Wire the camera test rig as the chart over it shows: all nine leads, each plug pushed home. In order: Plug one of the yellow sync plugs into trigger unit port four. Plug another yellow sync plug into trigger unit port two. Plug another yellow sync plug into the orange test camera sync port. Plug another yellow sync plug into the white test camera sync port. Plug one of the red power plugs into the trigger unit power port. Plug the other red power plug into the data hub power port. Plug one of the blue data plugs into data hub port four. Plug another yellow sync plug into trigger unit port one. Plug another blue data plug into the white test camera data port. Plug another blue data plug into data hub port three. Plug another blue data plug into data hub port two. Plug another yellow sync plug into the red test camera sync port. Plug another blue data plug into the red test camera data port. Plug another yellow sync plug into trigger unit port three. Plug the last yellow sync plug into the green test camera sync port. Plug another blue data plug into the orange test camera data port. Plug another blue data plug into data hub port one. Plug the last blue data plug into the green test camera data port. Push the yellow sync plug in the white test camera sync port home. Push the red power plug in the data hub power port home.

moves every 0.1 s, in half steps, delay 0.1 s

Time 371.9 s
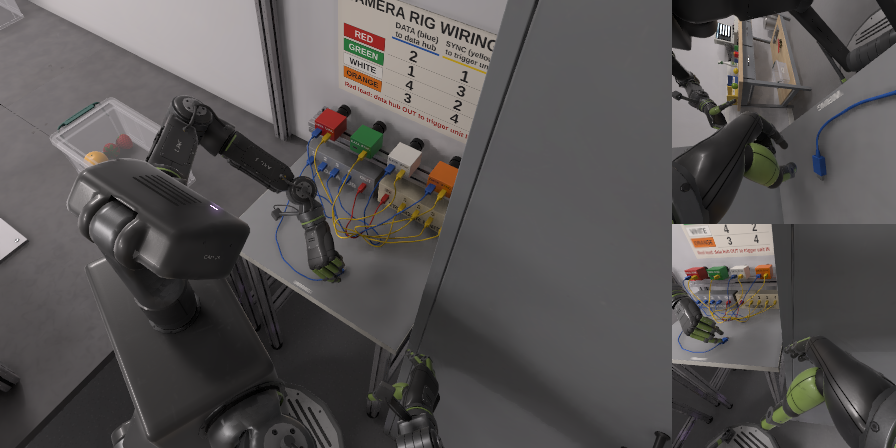C555 R529741327456578544571500570096t515488623i521606624m504606625r487607622l472604602e534677217 L501761398560579489517500599013t515473624i515434625m507456574r490460566l479461559e419682446

L496484505499464498500
L496490505500464500500
L497494507500464500500
L501494504500464500500
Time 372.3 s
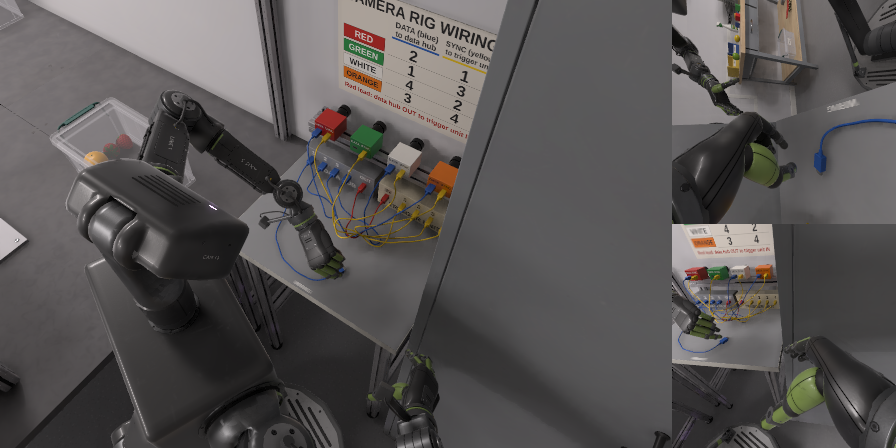C555 R528741327456578544571500570096t515488623i521606624m504606625r487607622l472604602e534677217 L501758400561579505491500600013t515473624i515434625m507456574r490460566l479461559e414678446

L500494500500472500500
L498492501499482498500
L496496505499486498500e514480500
L495498503500486500500e496500501
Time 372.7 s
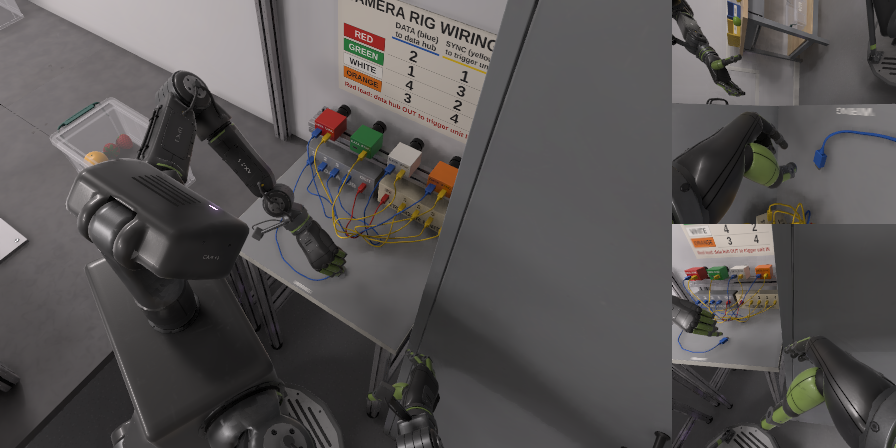C555 R529741327456578544571500570096t515488623i521606624m504606625r487607622l472604602e534677217 L501757401559579518471500596013t515473624i515434625m507456574r490460566l479461559e422666447

L495498503501486502500
L497502502500484500500e507500500
L501512504500474500500e506516501
L498520504500470500500e506528498
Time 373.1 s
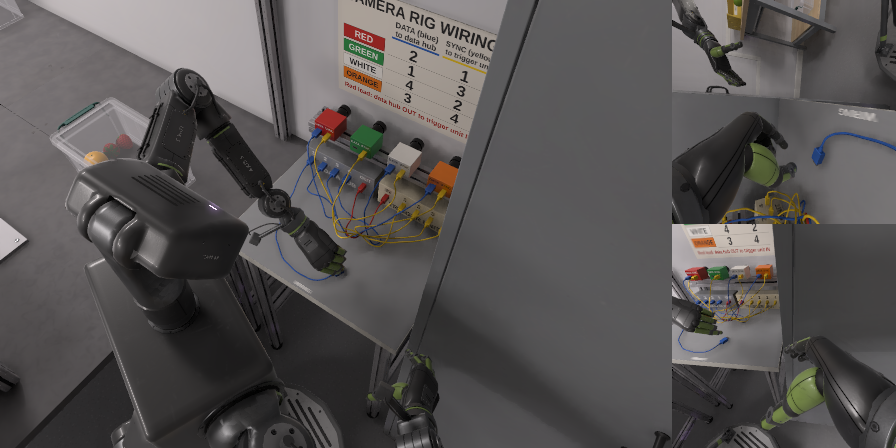C555 R528741327456578544571500570096t515488623i521606624m504606625r487607622l472604602e534677217 L501757402557579524460500592013t515473624i515434625m507456574r490460566l479461559e422666447

L497524502500478500500e500532500
L497520502500486500500e497528500
L496510501e499516498
Le502504499
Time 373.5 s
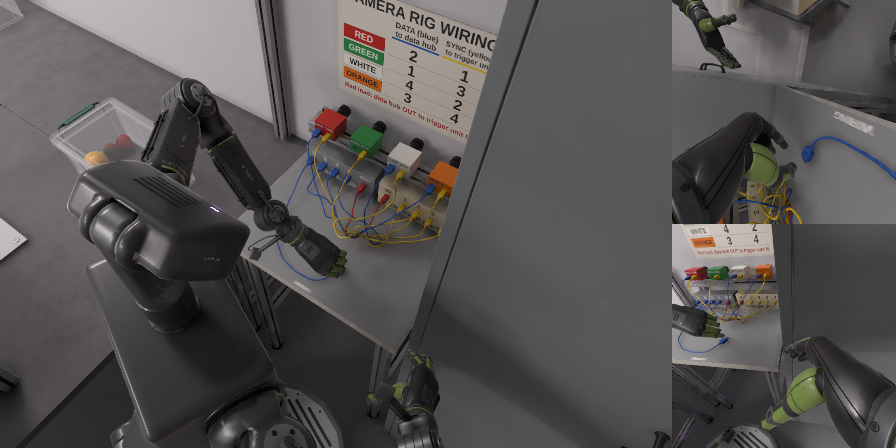C555 R529741327456578544571500570096t515488623i521606624m504606625r487607622l472604602e534678217 L500762404551579534445500583013t515473624i515434625m507456574r490460566l479461559e423672447

hold
hold
L499504498500498500500
L497512500500494500500e494520499
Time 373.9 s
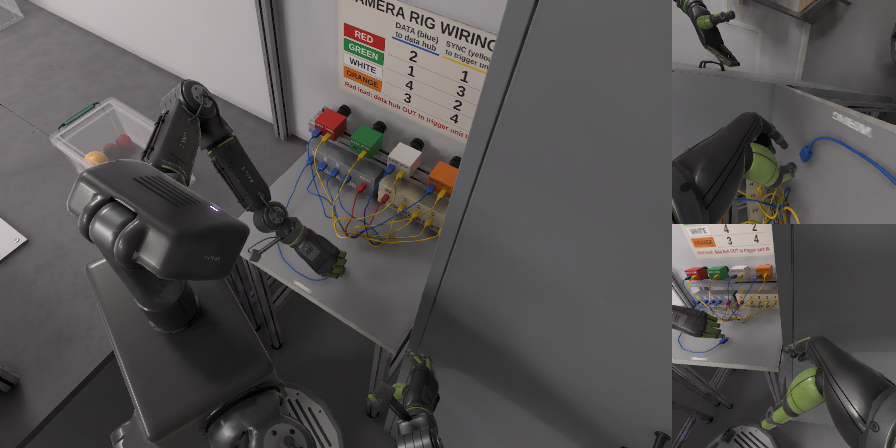C555 R529741327455578544571501570096t515488623i521606624m504606625r487607622l472604602e534678217 L500763404551579534445500583013t515473624i515434625m507456574r490460566l479461559e423673447

L497520500502492499500e490534497
L494526499502494499500e492536496
L496526498500496500500e497532495
L499524498e495528496
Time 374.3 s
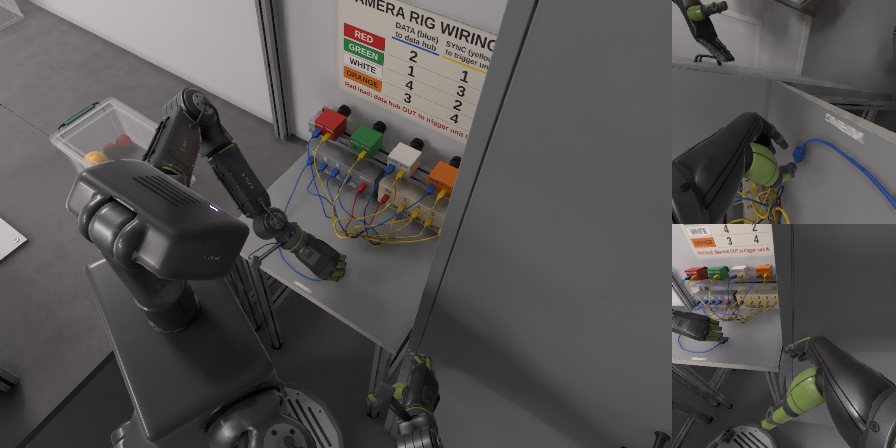C555 R529741327456578544571500570096t515488623i521606624m504606625r487607622l472604602e534677217 L500767404549579537441500580013t515473624i515434625m507456574r490460566l479461559e422678446

L499516498
L497510500
hold
hold
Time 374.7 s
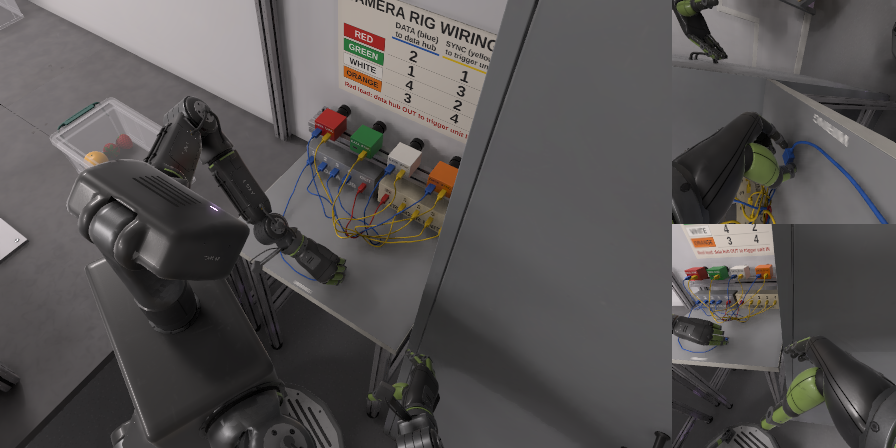C555 R528741327456578544571501570096t515488623i521606624m504606625r487607622l472604602e534678217 L500771404549579537440500580013t515473624i515434625m507456574r490460566l479461559e421683446

Lt501495500i501504500
hold
L498498501i501505500
L497490502500498500500t500495500i500506500e492500499
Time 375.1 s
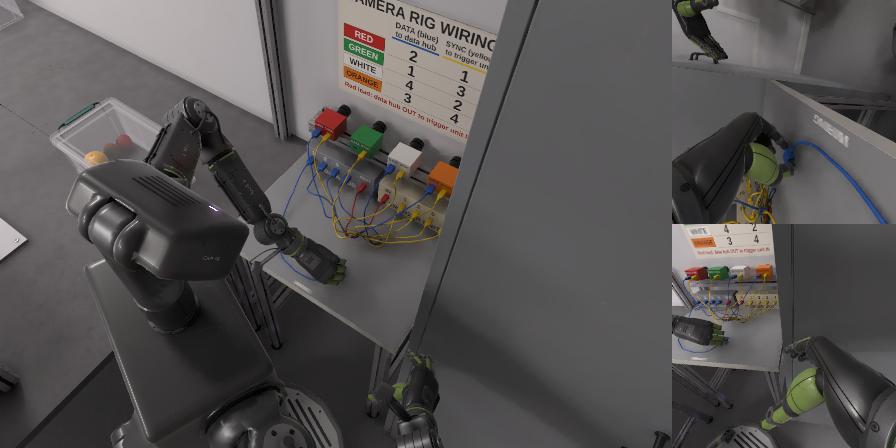C555 R528741327456578544571500570096t515488623i521606624m504606625r487607622l472604602e534678217 L500771403549579537440500580009t515470624i515435626m507456574r490460566l479461559e421683446

L497476502i500505500e481492501
L496450505500496500500t500499500i500502500e472478502
L498424511500494500500t501491497i502510496m500500499r500500499l500500499e465462502
L500406517500490500500t502481493i503519492m500500497r500500497l500500497e458456500
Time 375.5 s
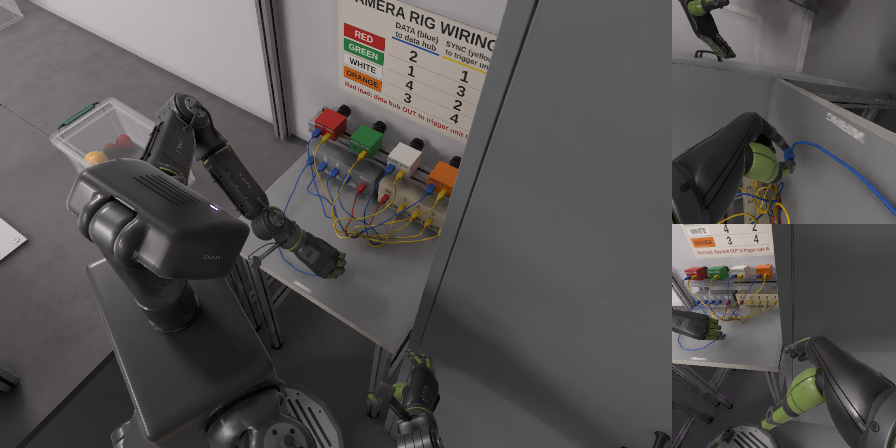C555 R529741327456578544571501570096t515488623i521606624m504606625r487607622l472604602e534677217 L500764405548579538438500578006t515468625i515438626m507456574r490460566l479461559e418681446

L502400523500486500500t503475489i504524489l501500497e447460498
L499406537500486500500m500500497r500500497e443468491
L499418554500488500500t503476490m500500497r500500497l501499498e439472489
L501438578500492500500t505478491i498524489m500500497l500500498e445480487
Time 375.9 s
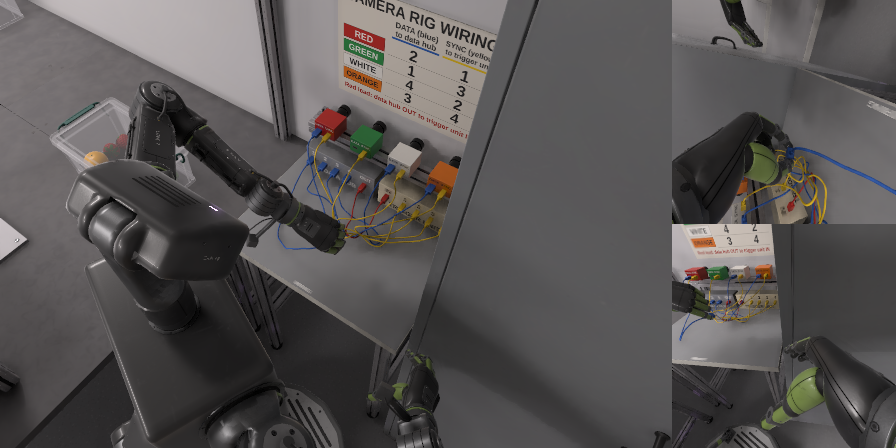C555 R528741327456578544571500570096t515488623i521606624m504606625r487607622l472604602e534678217 L500745410545579542432500573001t514465623i523440625m507456571r490460563l479461556e406672445

L500454595500494500500t508479492i495524488m500500497r500500497l500500498e448488485
L502458601500494500500t511479492m500500497r500500497l500500498
L502456604500494500500i504523490m500500497l500499498
L499456600500494500500
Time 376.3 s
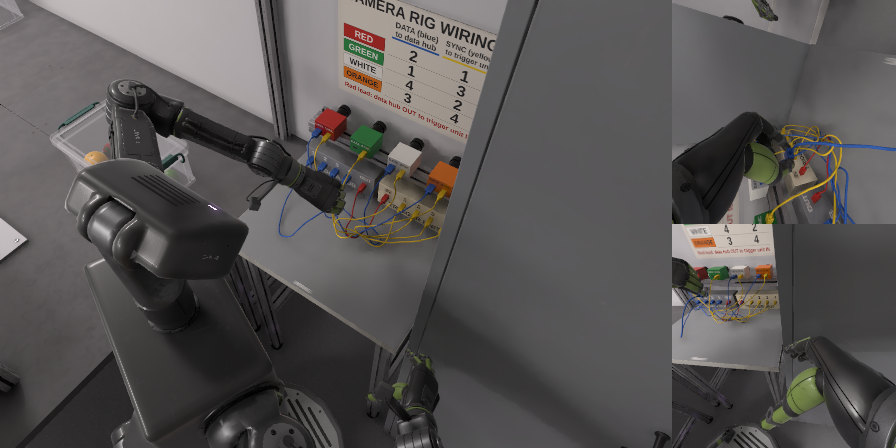C555 R528741327456578544571500570096t515488623i521606624m504606625r487607622l472604602e534677217 L500733433542579545427500569003t515466624i519440625m507456567r491460559l479460553e395668442

L498458594500494500500i501524490m500500497r499499498l500499498
L500466588500494500500
L506476581500494500500
L513494564503492500500t501476490i504523490m500499499r500498499l500499499
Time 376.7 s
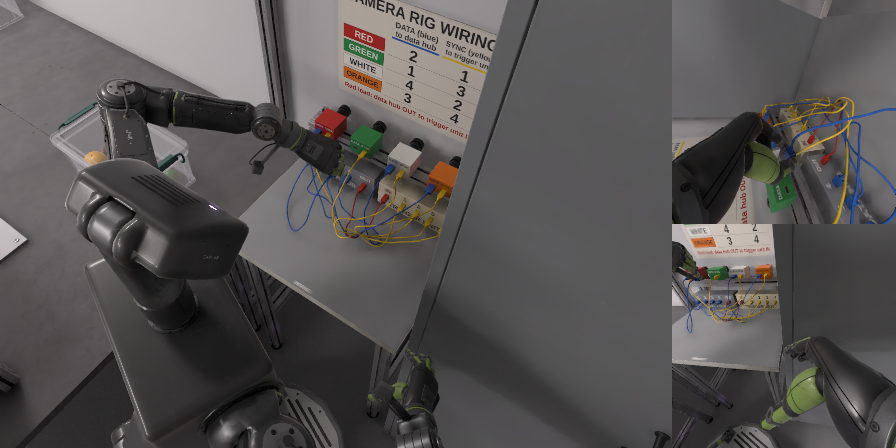C555 R528741327456578544571500570096t515488623i521606624m504606625r487607622l472604602e534677217 L501725454540579546424501565003t519466624i515440625m507456564r490459557l478459551e392667441

L519510545503490500500
L521520534500490500500
L521520529500490500500i497525488r500499500
L518516522502492499500
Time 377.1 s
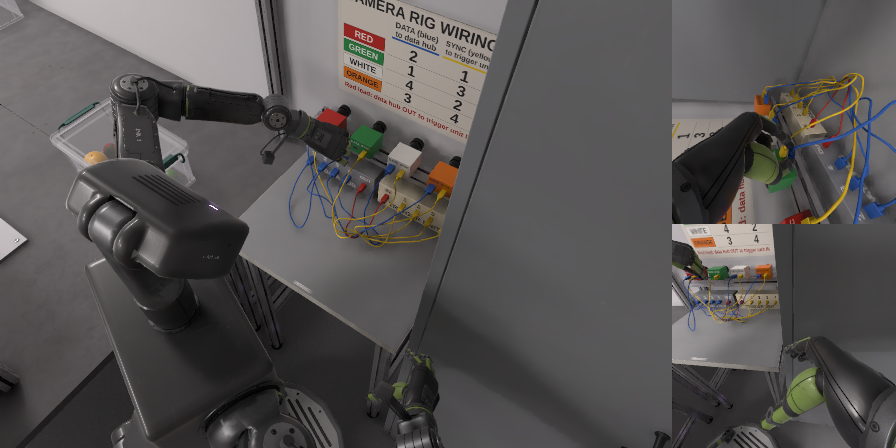C555 R528741327456578544571500570096t515488623i521606624m504606625r487607622l472604602e534677217 L505728464537579549420500560001t514464623i526441626m507455563r490458556l478458551e398666443

L512510514t509478491i496525487
L505502507500498500500i499525488
hold
L499498498i502523490
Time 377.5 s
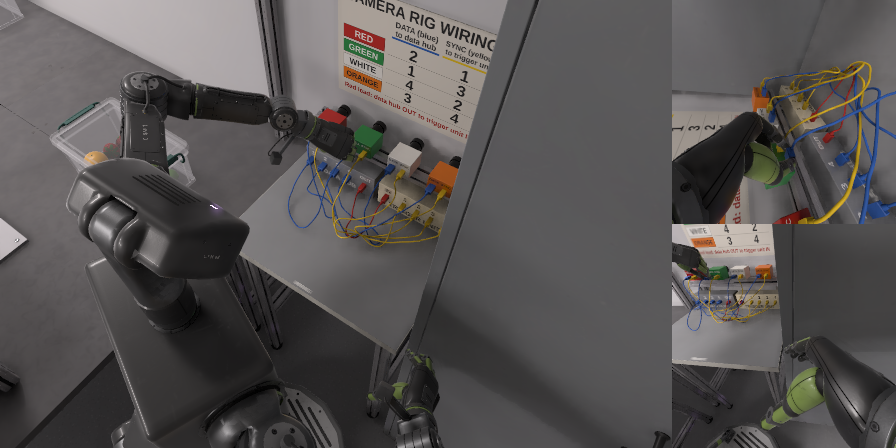C555 R528741327456578544571500570096t515488623i521606624m504606625r487607622l472604602e534677217 L507730467535579550418500557003t518466624i518441625m507455563r490457556l478458551e402666444

hold
hold
Lt501476490i499524488
hold
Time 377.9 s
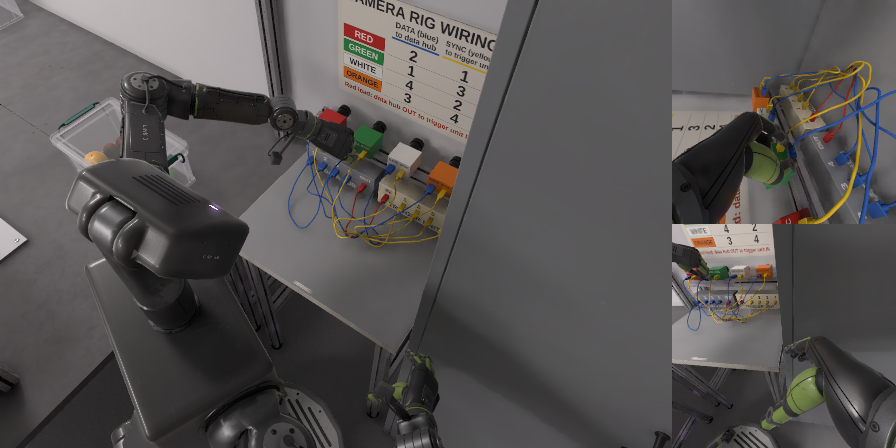C555 R528741327456578544571500570096t515488623i521606624m504606625r487607622l472604602e534677217 L507730467535579550418500557003t519466624i522441626m507455563r490457556l478458551e402666444

L498496497
Li504522491
hold
L499498498
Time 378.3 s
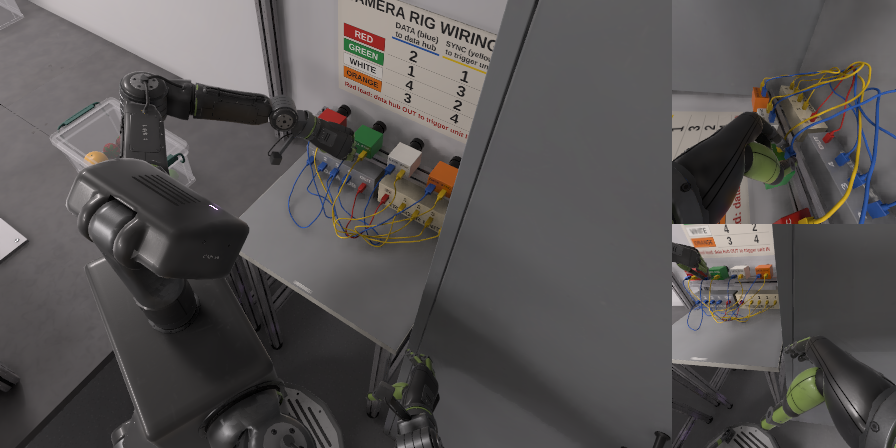C555 R528741327456578544571500570096t515488623i521606624m504606625r487607622l472604602e534677217 L507730467535579550418500557003t520466624i516441625m507455563r490457556l478458551e402666444

hold
Lt500477491i503524489
hold
hold
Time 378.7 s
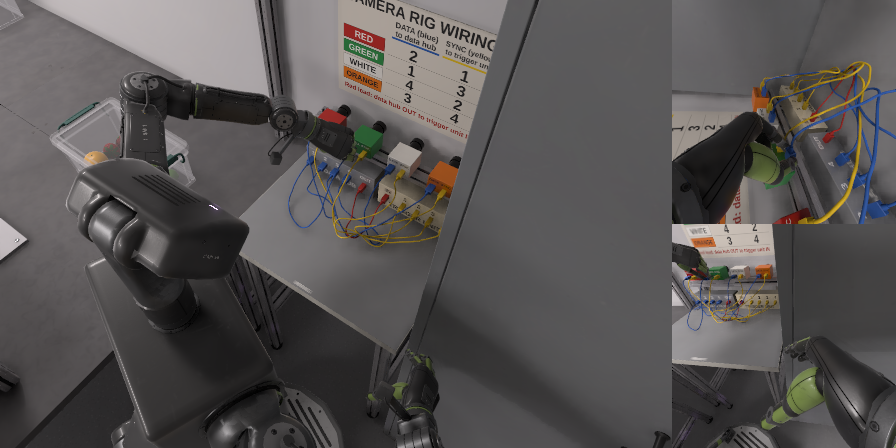C555 R528741327456578544571500570096t515488623i521606624m504606625r487607622l472604602e534677217 L507730467535579550418500557003t520466624i515440625m507455563r490457556l478458551e402666444

hold
hold
Lt499476491i504523490
hold
L500498497504502499500
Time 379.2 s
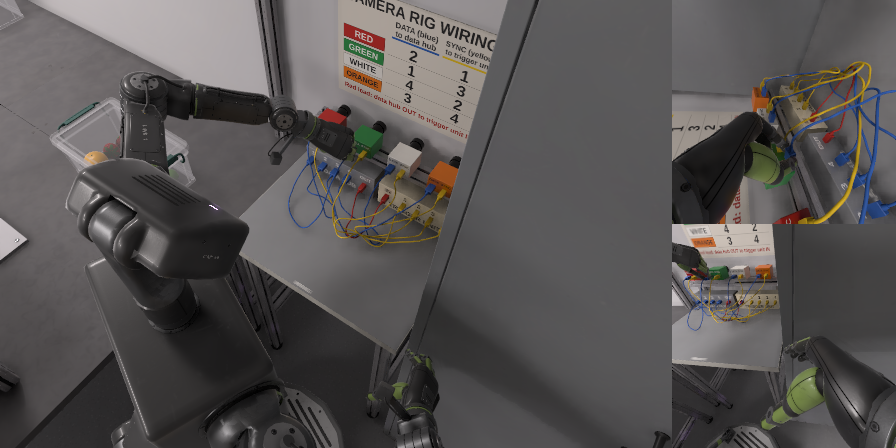C555 R528741327456578544571500570096t515488623i521606624m504606625r487607622l472604602e534677217 L507730467535579550418500557003t520466624i516441625m507455563r490457556l478458551e402666444

L503500498514506500500i499524489
L504500499519510499500
L504498499520512498500t508477491i499525488
L503498498517510500500i502524489
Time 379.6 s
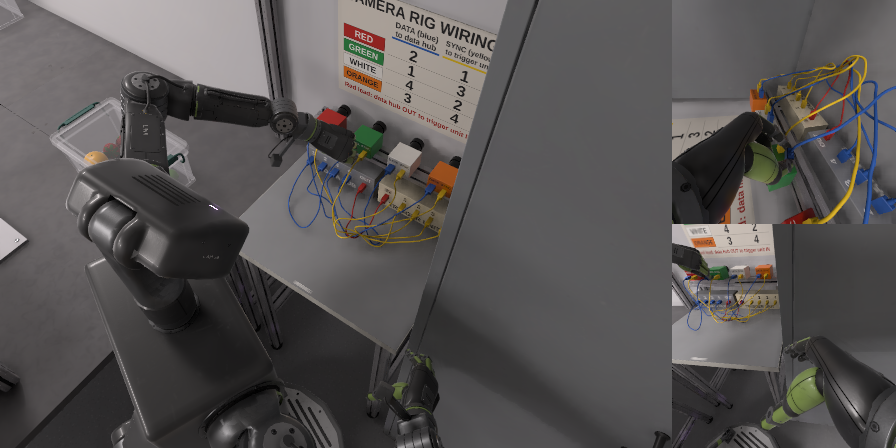C555 R528741327456578544571500570096t515488623i521606624m504606625r487607622l472604602e534677217 L508730467538574555420495560003t513465624i519440625m507455563r490457556l478458551e403665445

hold
Li504523490
Lt501476490
hold
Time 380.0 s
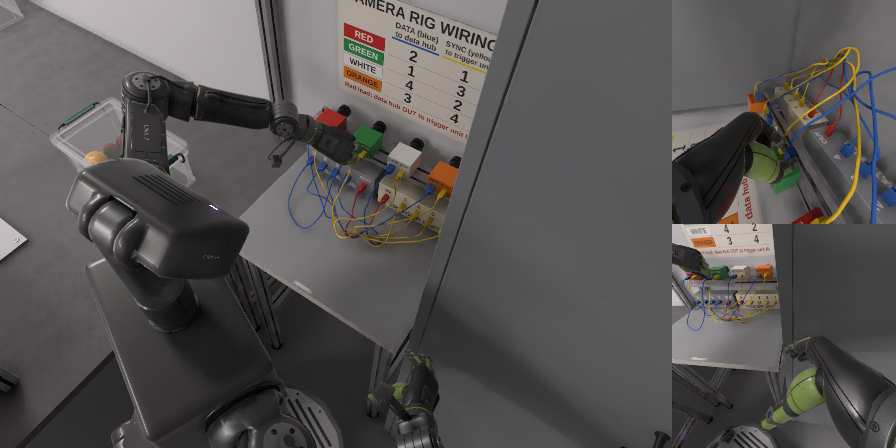C555 R528741327456578544571500570096t515488623i521606624m504606625r487607622l472604602e534677217 L509730467540570559423491563003t520466624i516441625m507455563r490457556l478458551e403665445

Lt500476490i499524489
Lt501475490i497524489
hold
L498498501499500498500
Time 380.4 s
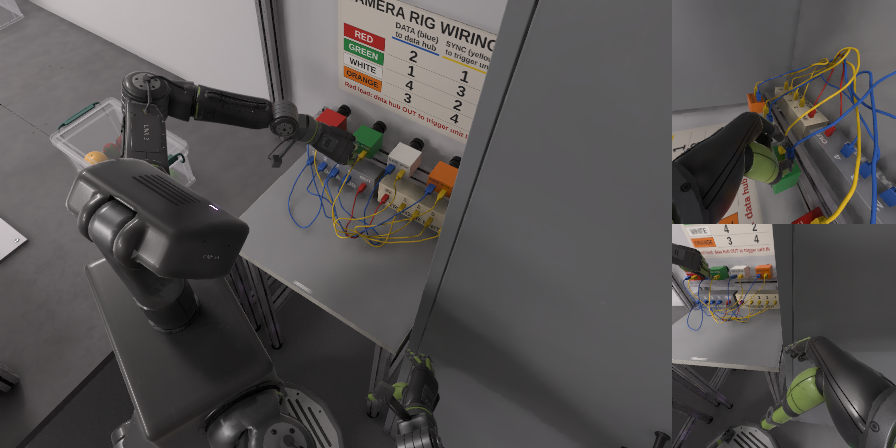C555 R528741327456578544571500570096t515488623i521606624m504606625r487607622l472604602e534677217 L509730467540570559423491563003t514465624i519440625m507455563r490457556l478458551e403665445

L498496504499500496500
L499496506500500493500
L500496503
L501496502
